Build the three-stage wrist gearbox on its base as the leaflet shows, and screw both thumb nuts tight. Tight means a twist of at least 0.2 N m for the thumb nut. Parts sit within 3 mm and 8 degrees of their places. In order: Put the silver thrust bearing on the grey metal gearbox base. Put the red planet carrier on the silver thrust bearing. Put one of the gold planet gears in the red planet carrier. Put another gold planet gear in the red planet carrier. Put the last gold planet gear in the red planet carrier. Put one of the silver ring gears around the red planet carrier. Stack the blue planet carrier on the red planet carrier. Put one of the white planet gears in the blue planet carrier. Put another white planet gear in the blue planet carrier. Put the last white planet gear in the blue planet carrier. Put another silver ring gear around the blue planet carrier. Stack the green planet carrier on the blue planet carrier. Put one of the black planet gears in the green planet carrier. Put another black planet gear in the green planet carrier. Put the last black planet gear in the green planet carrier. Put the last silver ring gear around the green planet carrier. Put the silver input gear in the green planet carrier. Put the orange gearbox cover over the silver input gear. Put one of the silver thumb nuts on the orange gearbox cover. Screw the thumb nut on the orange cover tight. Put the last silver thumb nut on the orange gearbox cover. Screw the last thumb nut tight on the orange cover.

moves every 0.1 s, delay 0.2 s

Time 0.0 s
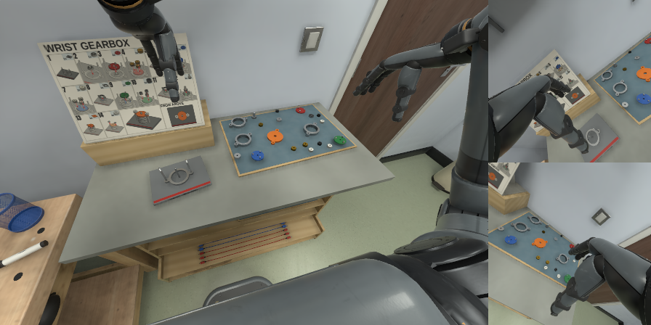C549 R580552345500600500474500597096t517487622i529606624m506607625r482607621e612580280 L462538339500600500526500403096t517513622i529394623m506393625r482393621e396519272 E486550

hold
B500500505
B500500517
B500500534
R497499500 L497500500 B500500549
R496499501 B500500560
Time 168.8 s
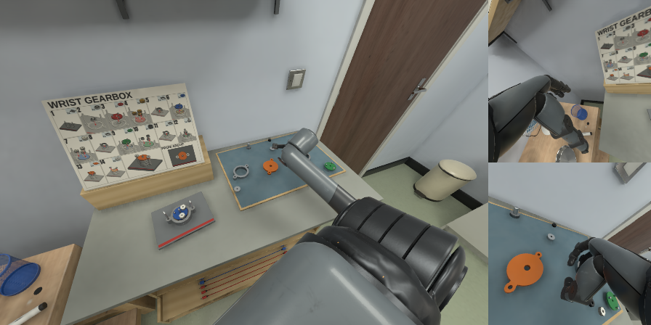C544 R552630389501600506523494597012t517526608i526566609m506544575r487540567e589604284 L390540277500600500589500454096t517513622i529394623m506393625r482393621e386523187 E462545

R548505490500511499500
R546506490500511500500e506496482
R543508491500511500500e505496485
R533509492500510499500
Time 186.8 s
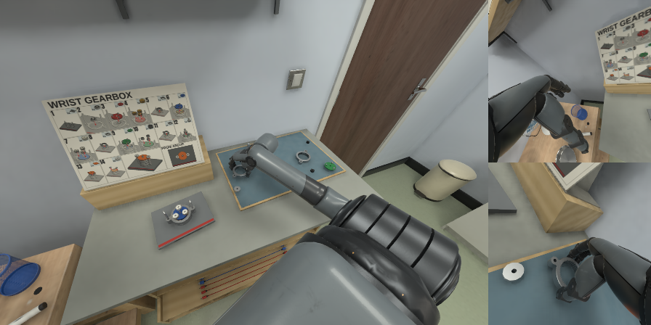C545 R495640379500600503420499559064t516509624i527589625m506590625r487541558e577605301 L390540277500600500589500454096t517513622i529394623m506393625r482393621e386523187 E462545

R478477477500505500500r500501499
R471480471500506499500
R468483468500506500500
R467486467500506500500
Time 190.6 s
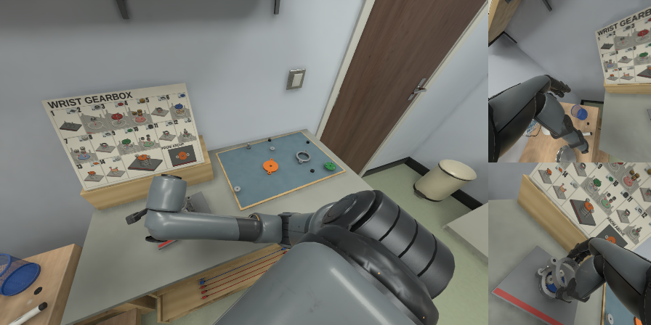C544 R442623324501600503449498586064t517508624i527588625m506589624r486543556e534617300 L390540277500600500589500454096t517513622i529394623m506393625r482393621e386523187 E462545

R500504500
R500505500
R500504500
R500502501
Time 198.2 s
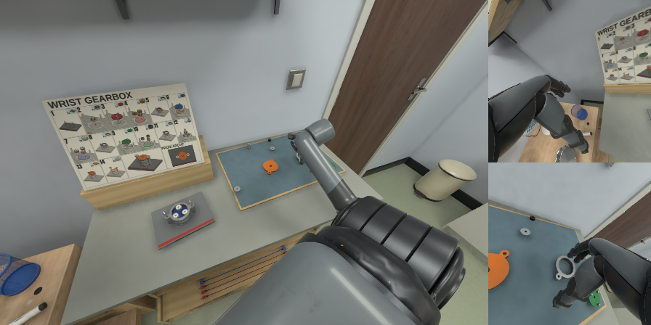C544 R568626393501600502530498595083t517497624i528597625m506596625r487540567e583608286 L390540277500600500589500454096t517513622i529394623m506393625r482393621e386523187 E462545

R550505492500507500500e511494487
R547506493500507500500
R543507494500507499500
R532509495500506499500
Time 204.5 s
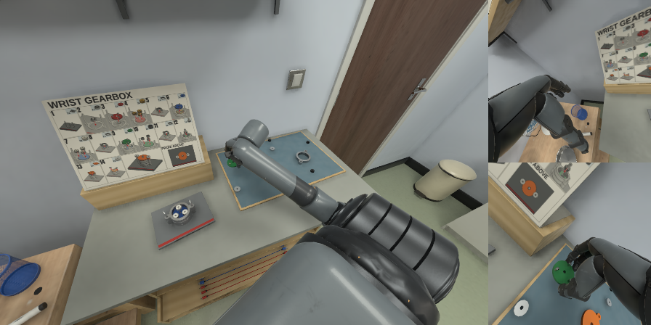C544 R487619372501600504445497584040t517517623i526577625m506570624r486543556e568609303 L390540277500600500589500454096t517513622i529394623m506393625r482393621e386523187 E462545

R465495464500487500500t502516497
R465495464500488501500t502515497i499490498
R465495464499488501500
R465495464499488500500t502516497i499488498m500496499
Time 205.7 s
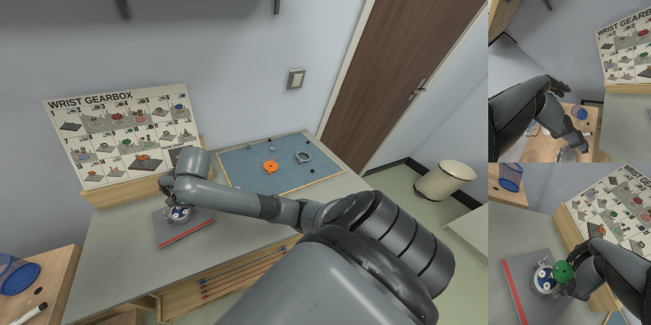C544 R444618327499600504411498545039t517518623i526578624m506570624r486543556e546612309 L390540278500600500589500454096t517513622i529394623m506393625r482393621e386523187 E462545

R501511500t502518497
R500503500
hold
hold
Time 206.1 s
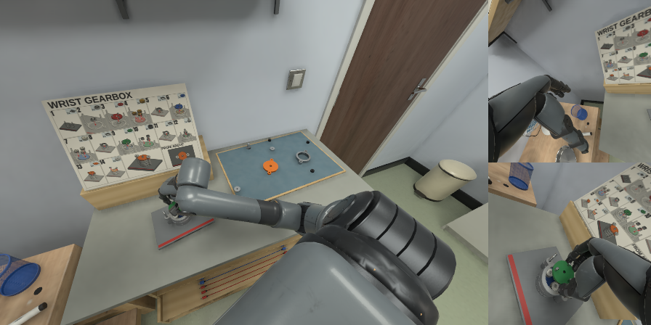C544 R443625326498600504409497541039t516517623i526577625m506569624r486543556e548613306 L390540277500600500589500454096t517513622i529394623m506393625r482393621e385523187 E462545

R501500500
R501502500499499500500
R500503501499499499500
R500503501
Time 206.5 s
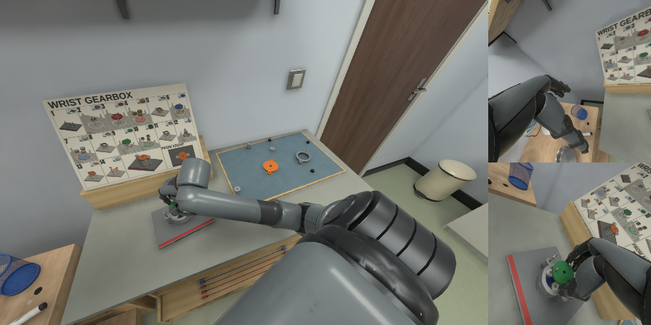C544 R443625326498600504409497541039t516517623i526576625m506569624r486543556e548613306 L390540277500600500589500454096t517513622i529394623m506393625r482393621e386523187 E462545

R500502500
R500502500
R500503500
R500503500
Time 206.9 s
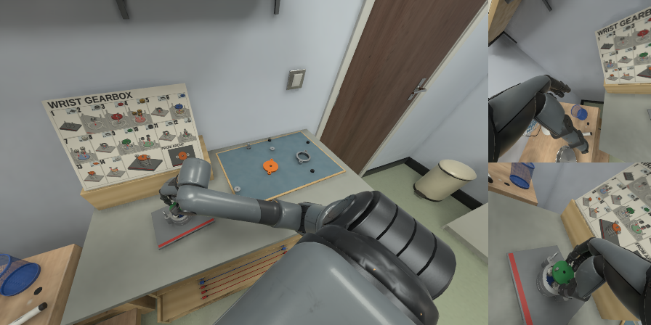C544 R443626326499600503408498540039t516517623i526576625m506569624r486543556e548613306 L390540277500600500589500454096t517513622i529394623m506393625r482393621e386523187 E462545

R500504500
R500504500
R501504500t504519497m500495499
R501504500
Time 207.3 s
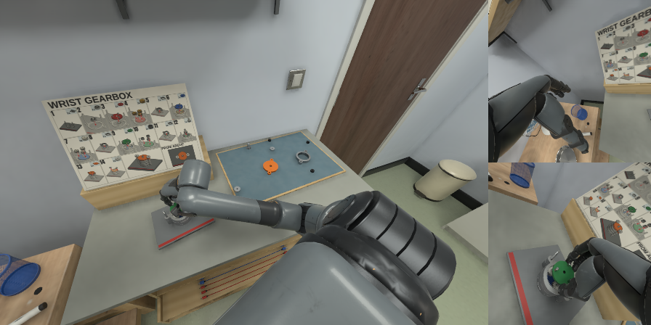C544 R443628327499600503408498540039t516517623i526576625m506569624r486543556e549613306 L390540277500600500589500454096t517513622i529394623m506393625r482393621e386523187 E462545

R500505500
R500505499
R500504499
hold
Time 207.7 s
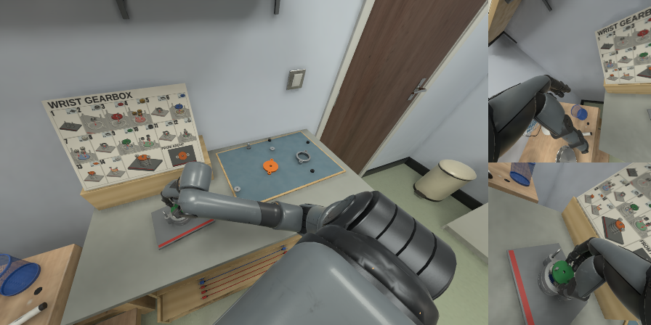C544 R443630327499600503408498540039t518517624i526576625m506569625r486543556e549614305 L390540277500600500589500454096t517513622i529394623m506393625r482393621e386523187 E462545

Rt502519496
hold
Rt502520496
Rt501514498i499490499m500497499
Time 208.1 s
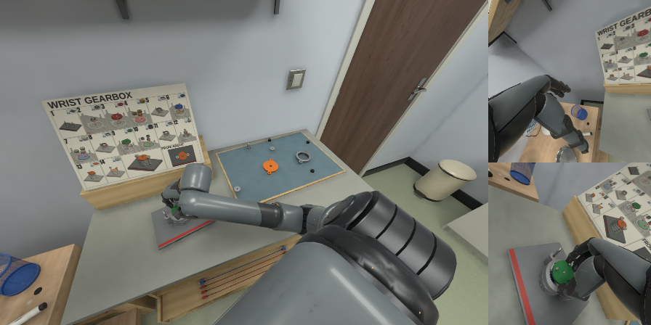C545 R443631327499600503408498540039t518517624i526576625m506569625r486543556e550614305 L390540277500600500589500454096t517513622i529394623m506393625r482393621e386523187 E462545

Rt501505500i500496500m500499500
Rt500499500i500501500m500501500
Rt501499500m500501500
Rt501498500i500502500m500502500
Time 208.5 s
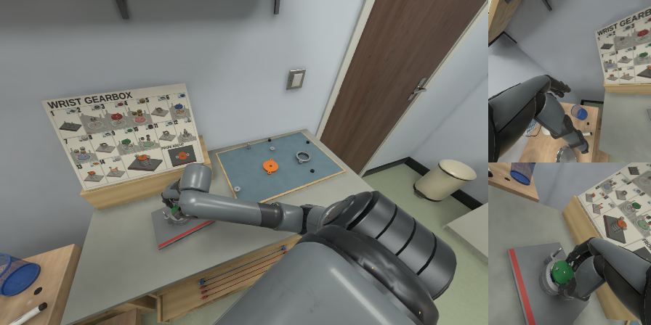C544 R443631327499600503408498540040t517517624i526577625m506569625r486543556e550614305 L390540277500600500589500454096t517513622i529394623m506393625r482393621e386523187 E462545

Rt501498500i500502500m500502500
Rt500495500i501505500m500507500r500499502
R500500500t500492500i501509500m500515500r500499505
Rt499494500i501506500m500513500r500499506
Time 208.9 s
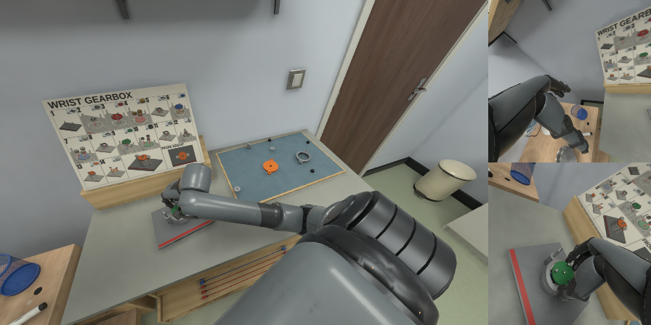C544 R443631326499600503408498540044t518514624i526579625m506572625r486543556e550614305 L390540277500600500589500454096t517513622i529394623m506393625r482393621e386523187 E462545

Ri500502500r500499505
Rt499500500r500499505
Rr500499504
R500498500r500499504
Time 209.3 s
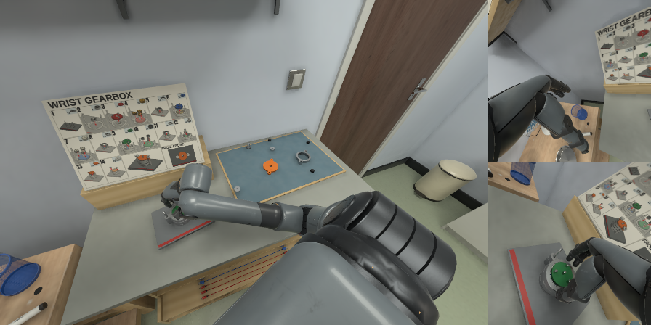C544 R443631327499600503408498540061t517508624i527586625m506585625r487542562e550614305 L390540277500600500589500454096t517513622i529394623m506393625r482393621e386523187 E462545

R500492500
R500485500
R500478500
R500475500
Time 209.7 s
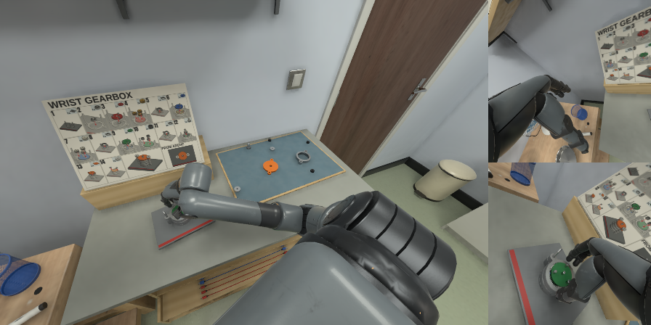C544 R443630327499600503408498540061t516508624i527585625m506586625r487540566e549614305 L390540277500600500589500454096t517513622i529394623m506393625r482393621e386523187 E462545

R500478500
R500484500
R500491500
hold
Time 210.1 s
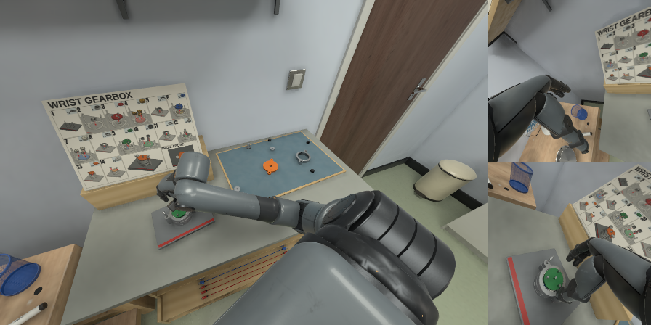C544 R443620327499600503408498540061t516508624i527585625m506586625r487540567e546612308 L390540277500600500589500454096t517513622i529394623m506393625r482393621e386523187 E462545

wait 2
Rt500499500i500501500m500499499
Rt500495500i500506500m500488496
Rt500488500i501513500m500470482
Rt501482499i502516500m500464464
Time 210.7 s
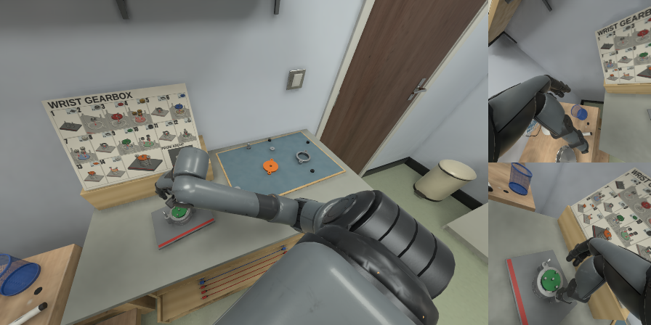C544 R443618327499600503408498540061t516508624i527586625m506585625r487540567e545612309 L390540277500600500589500454096t517513622i529394623m506393625r482393621e386523187 E462545

Rt500483498i501514498m500470460
Rm500486471
Rt500496499
Ri500501500m500499494
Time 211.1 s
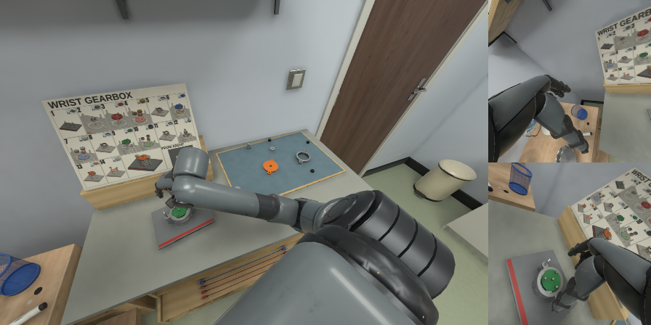C544 R443618327499600503408498540068t517489623i529603624m506546586r487540567e545612309 L390540277500600500589500454096t517513622i529394623m506393625r482393621e386523187 E462545

Rm500500495
R503498502500502500500t500505502i499489502
R508495507500505500500t500511502i498484501
R516494515501508500500t500511502i499488501
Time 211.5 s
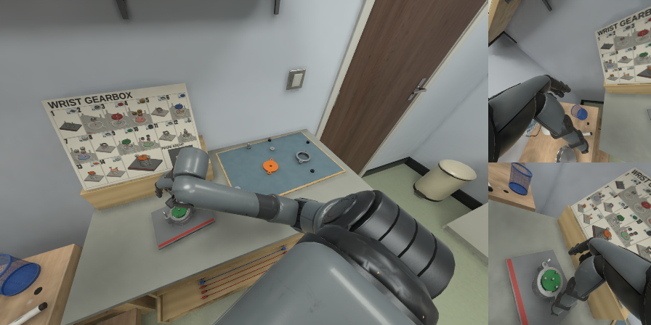C544 R443618327499600503409498540070t517487622i529605624m506544576r487540567e545612309 L390540277500600500589500454096t517513622i529394623m506393625r482393621e386523187 E462545

R525497523502509500500t500511501i499490494
R532501529502509500500t500509496i499489487
R535504533501509500500t500509492i499488484
R536505534501509499500t500510487i499490489
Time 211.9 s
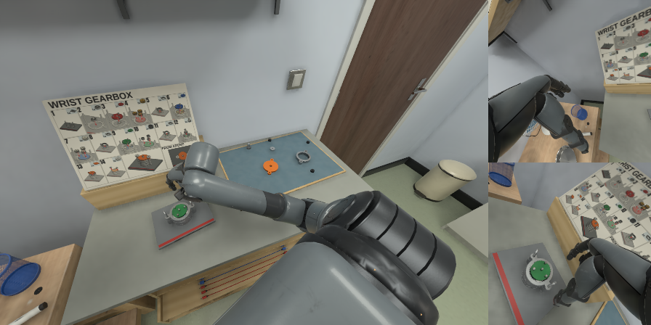C544 R451616335499600504414497551048t517500624i527587623m506544575r487540567e550612308 L390540278500600500589500454096t517513622i529394623m506393625r482393621e386523187 E462545

R536505534502510499500t500511486i499490495
R535506533502510499500t500511490i499490499
R536506533502510499500t500511495i499495500
R537506532502511500500t500510499i499495500e522494493
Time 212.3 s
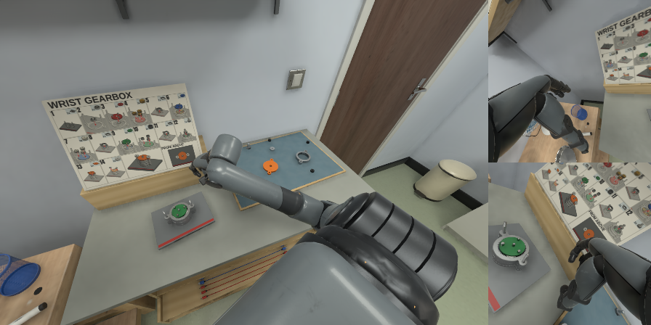C544 R467618350500600506422496563027t517514610i526573609m506544575r487540567e561611306 L390540277500600500589500454096t517513622i529394623m506393625r482393621e386523187 E462545

R538506531502511500500t500503500e521494492
R539506530502511499500t500501500
R540506528502511499500t500501500
R541506525502511499500t500503500
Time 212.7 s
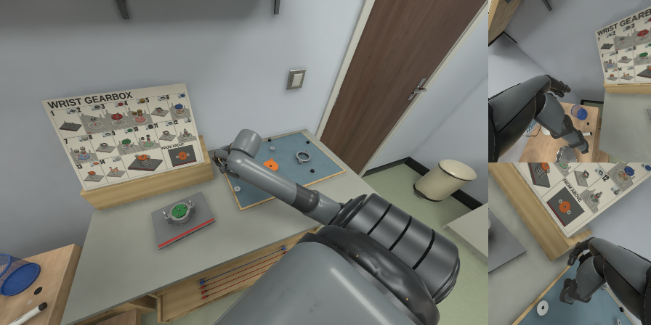C544 R481620362501600508432495573015t517524608i526567609m506544575r487540567e571608302 L390540277500600500589500454096t517513622i529394623m506393625r482393621e386523187 E462545

R543506523502511498500t500500499i500499500
R545506520502511498500t501503499i500496499m500500498r500500498
R545506518502511499500t500502500i500501500m500500501r500501500
R546507515501511499500i500501500m500500501r500500501
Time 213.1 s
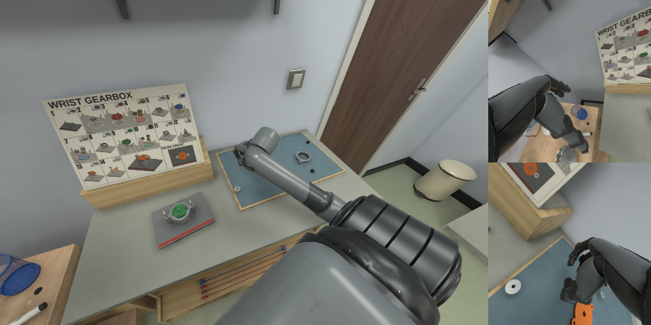C544 R502623376505599510446494584013t517525607i526565609m506544575r487540567e578607297 L390540277500600500589500454096t517513622i529394623m506393625r482393621e386523187 E462545

R547506512501511499500r500500501
R548506509502511498500
R548507507502511498500
R548507504501511498500
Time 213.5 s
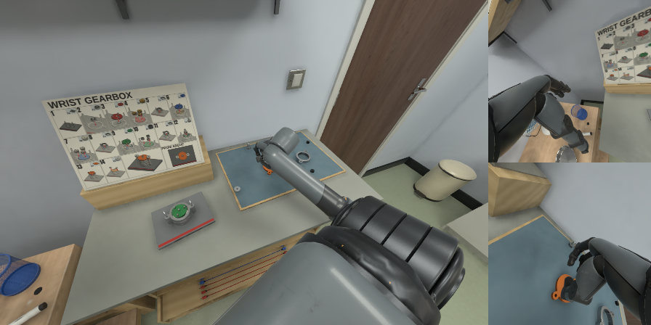C544 R522626382508599511461493592011t517527608i526566609m506544575r487540567e584606290 L390540277500600500589500454096t517513622i529394623m506393625r482393621e386523187 E462545

R548506502501511499500
R549506501501511499500
R549506500501510498500
R549506499501510498500
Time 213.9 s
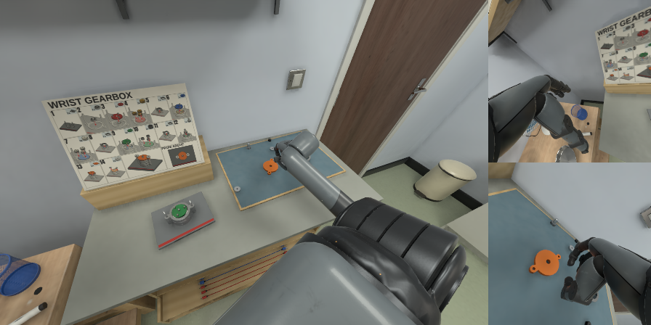C544 R544629384511599511477492597011t517527608i526566609m506544575r487540567e589605281 L390540277500600500589500454096t517513622i529394623m506393625r482393621e386523187 E462545

R549506499501510498500
R547508500501509498500e507495486
R543509500501509498500
R535510500501509498500
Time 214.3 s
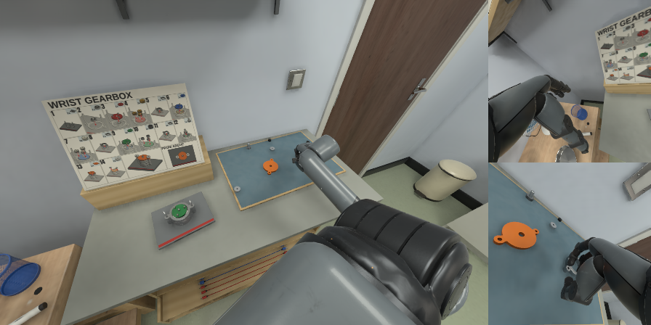C544 R563631384514598511490491599011t517527608i526566609m506544575r487540567e592604273 L390540277500600500589500454096t517513622i529394623m506393625r482393621e386523187 E462545

R524510500501508499500
R513509499500506499500
R504504500500503499500
hold
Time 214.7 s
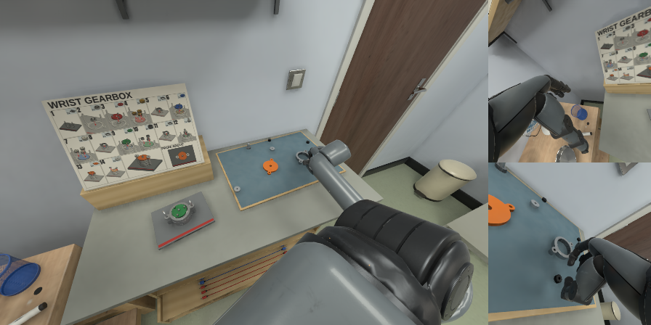C544 R579636384518598510504490599011t517527608i526566609m506544575r487540567e592604269 L390540277500600500589500454096t517513622i529394623m506393625r482393621e385523187 E462545

hold
hold
R500509500
R501518500
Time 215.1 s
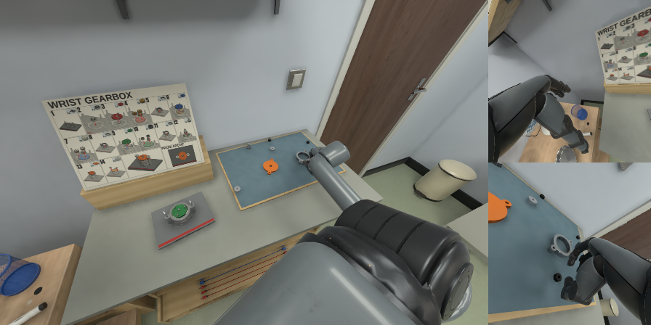C544 R579637384518598509505490599011t517527608i526566609m506544575r487540567e592604269 L390540277500600500589500454096t517513622i529394623m506393625r482393621e386523187 E462545

R501520500
R500516500
R500510500
hold
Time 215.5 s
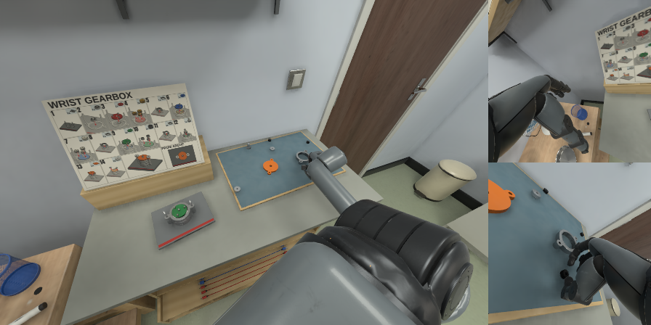C544 R580644384518598509505490599011t517527608i526566609m506544575r487540567e590605268 L390540277500600500589500454096t517513622i529394623m506393625r482393621e386523187 E462545

hold
hold
Rt500505500i499495500
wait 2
Ri499495500
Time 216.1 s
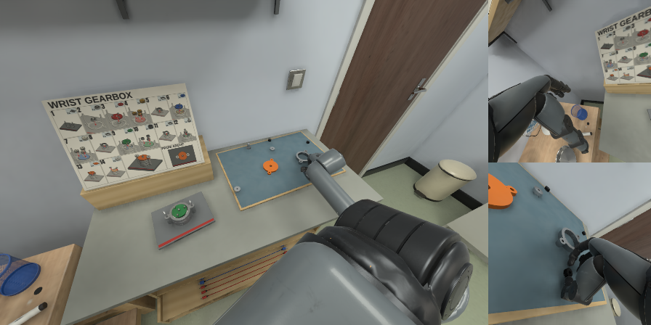C544 R580645384518598509505490599010t517528608i526565609m506544575r487540567e590606268 L390540277500600500589500454096t517513622i529394623m506393625r482393621e386523187 E462545

Ri499495500
Rt500497500i500499500
Rt501501498i500498498m500500499r500500499
Rt502506496i500495496m500500497r500500497
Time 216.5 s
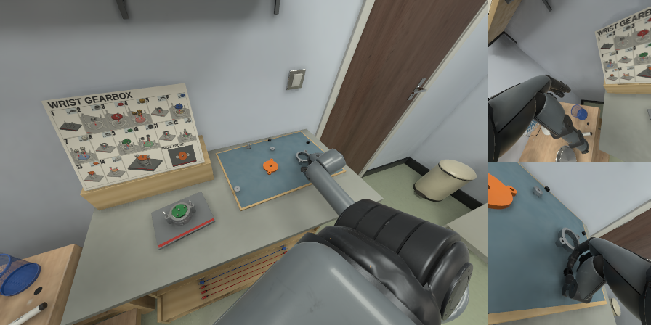C544 R580645384518598509505490599003t517531608i525559609m506544575r487540567e590606268 L390540277500600500589500454096t517513622i529394623m506393625r482393621e386523187 E462545

Rt501509496i499493496
Rm500500497r500500497
Rt501509498i499492497m500500497r500500497
Rt501507498i499493497m500500497r500500497
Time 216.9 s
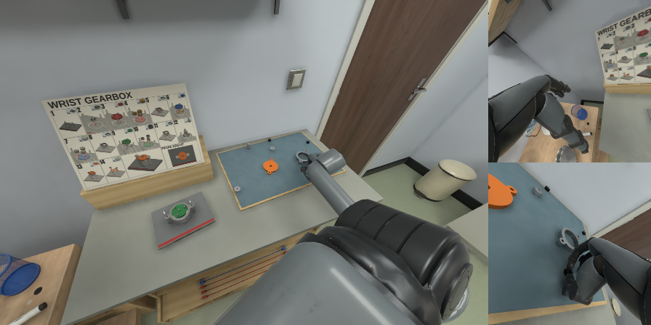C544 R580645384518598509505490599002t517532606i525558608m506544573r487540565e590606268 L390540277500600500589500454096t517513622i529394623m506393625r482393621e386523187 E462545

Rt502504499i500496499m500500497r500500497
Rm500500497r500500497
Rm500500497
R499496500t501503499m500500497r500501497
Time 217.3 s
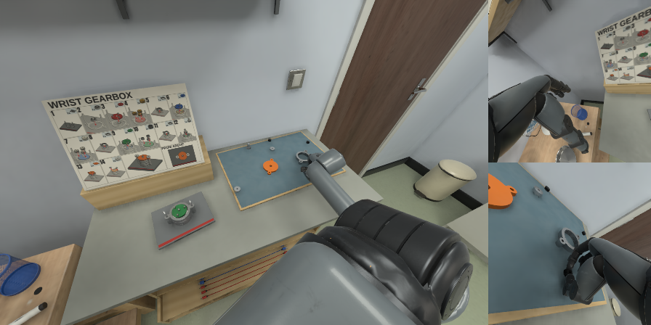C544 R580645384518598509505490599002t516532607i525558608m506544569r487540561e590606268 L390540277500600500589500454096t517513622i529394623m506393625r482393621e386523187 E462545

R499488500m500500497
R492481501500498500500
R480479504500496500500
R467481507500495500500m500501499r500501499
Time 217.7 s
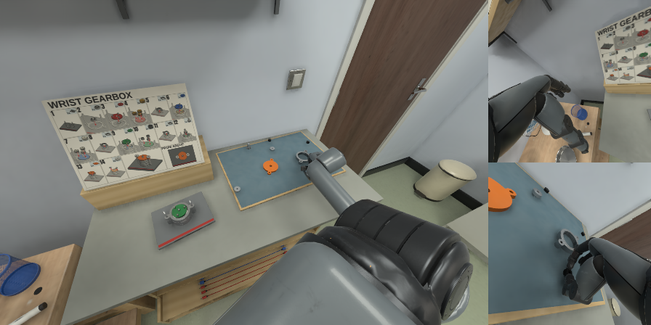C544 R579644384518598509505490599002t517532607i525558609m506544566r487541558e590606268 L390540277500600500589500454096t517513622i529394623m506393625r482393621e386523187 E462545

R456486509500495500500e496502520
R451490510500495500500
R449492510499495500500t501504498r500501500
R449493510500494500500
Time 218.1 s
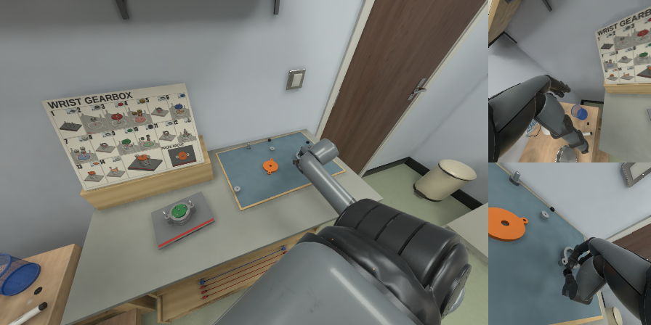C544 R566635387518598511498489599002t517532607i525558609m506545564r487542557e589606274 L390540277500600500589500454096t517513622i529394623m506393625r482393621e385523187 E462545

R449494511500494501500t501505498i500496498
R449494509500494501500t501503499i500497498m500500499
R449493507500494500500
R449493504500494500500
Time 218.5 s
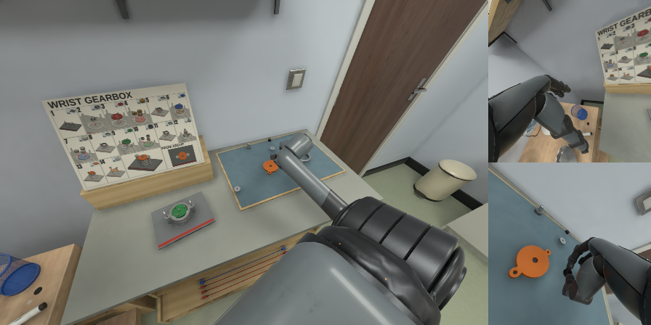C544 R544632391517598512490490599002t517532607i525558609m506545564r486543557e583608286 L390540277500600500589500454096t517513622i529394623m506393625r482393621e386523187 E462545

R449493500500494500500t501505498i500495498
R449494495500493501500t501505499
R449493490500493501500
R451493485500494501500
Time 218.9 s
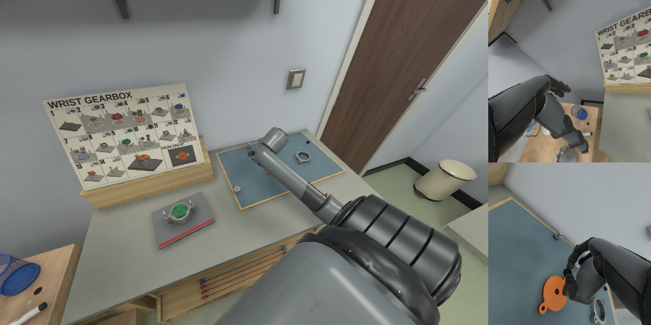C545 R521629393516598513481490598002t517532607i525558608m506545563r486543557e574610296 L390540277500600500589500454096t517513622i529394623m506393625r482393621e386523187 E462545

R453493481500494500500t501505498e482502510
R454494476500493500500t501506497i499494497e484502508
R456493472500493500500t501505498i499495498
R459493468500493501500t502506497i500494497
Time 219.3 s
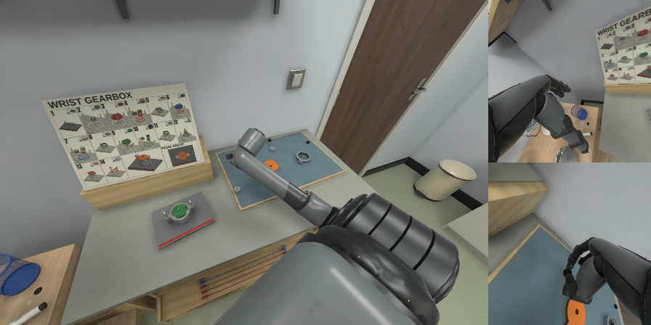C544 R499626386515598515472490595002t517532608i525557609m506545563r486543557e565612301 L390540277500600500589500454096t517513622i529394623m506393625r482393621e386523187 E462545

R462493465500494501500t502507497i500493496
R465495462499494500500t502508497i499492496
R466494461499494500500t502509496i499491495
R467494460500494500500t502510495
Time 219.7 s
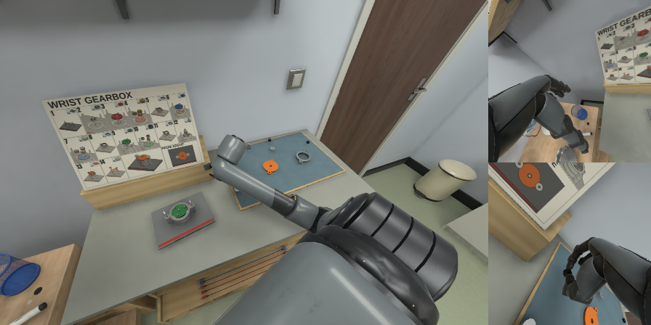C544 R481623372513598517462489592002t517532608i525557609m506545563r486543557e557614302 L390540277500600500589500454096t517513622i529394623m506393625r482393621e386523187 E462545

R468494459500494500500
R469495459499494500500e482503499
R469495459499494500500e480502500
R469496460500494500500
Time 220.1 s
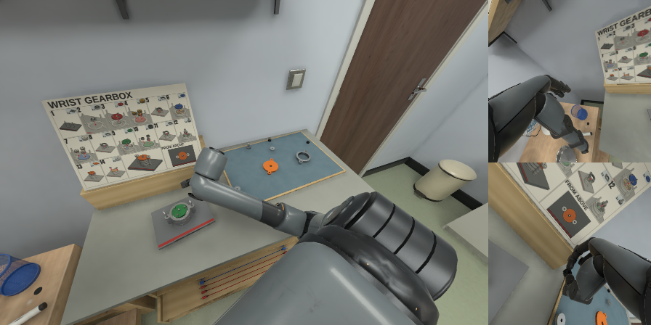C544 R466621354511598518454489588002t517532608i525557609m506545563r486543557e549616300 L390540277500600500589500454096t517513622i529394623m506393625r482393621e386523187 E462545

R469499460500495500500
R473505465499495500500
R480510474499495500500
R488515484500496500500
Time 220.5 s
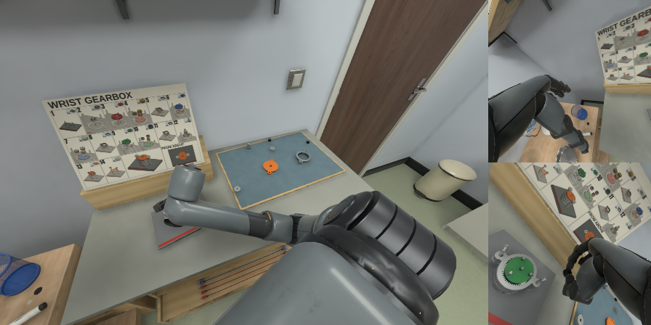C544 R453619336510598519447489584002t516532608i525557609m506545563r486543557e540618299 L390540277500600500589500454096t517513622i529394623m506393625r482393621e386523187 E462545

R496519494500498501500t502507497i500493496
R500516499t502504498i500495497
hold
hold
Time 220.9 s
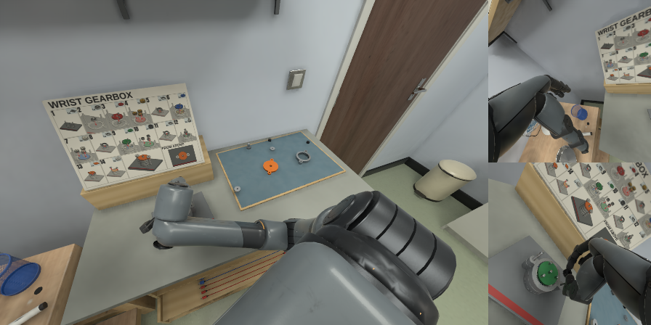C544 R447626329509598520442489581002t517532608i525557609m506545563r486543557e539619296 L390540278500600500589500454096t517513622i529394623m506393625r482393621e386523187 E462545

Rt501505498i500496498
hold
R500501500
R500504501
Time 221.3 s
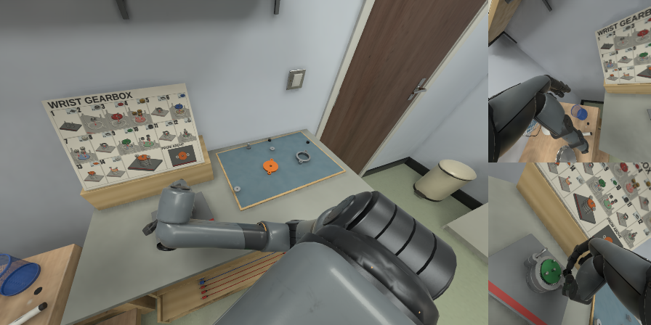C544 R447627328509598519442489581002t517532608i525557609m506545563r486543557e540619296 L390540277500600500589500454096t517513622i529394623m506393625r482393621e386523187 E462545

R500506501
R500505500
R500505500
R500504501
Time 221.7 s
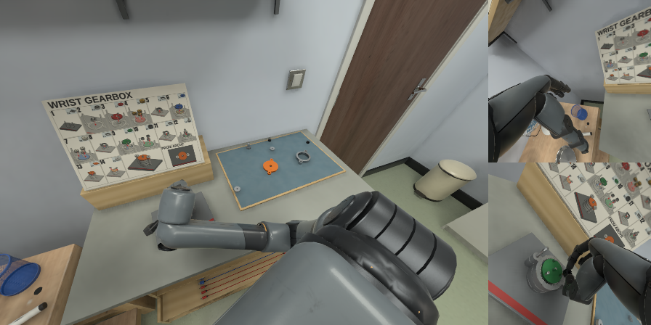C544 R447629329509598519442489581002t517532608i525557609m506545563r486543557e540619295 L390540277500600500589500454096t517513622i529394623m506393625r482393621e386523187 E462545

R500503500
R500502500
R500502500
R500503500
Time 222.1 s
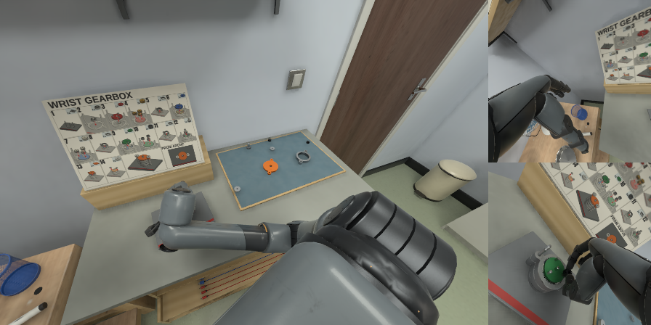C544 R447631329509598519442489581002t517532608i525557609m506545563r486543557e541619295 L390540277500600500589500454096t517513622i529394623m506393625r482393621e386523187 E462545

R500503500
R501503500
R501503500
hold
